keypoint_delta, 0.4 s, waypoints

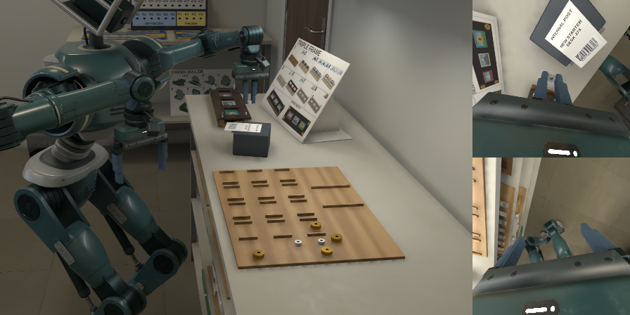R -209 573 1255, 0 100 0, -74 0 -68, 110. L 57 569 1829, 0 100 0, -96 0 -28, 15. Base. Camera 1513, 1 39 92, 100 -3 0

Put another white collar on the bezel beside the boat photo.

R500500500500500500500500500 L480504649505499502493499498 B500500500
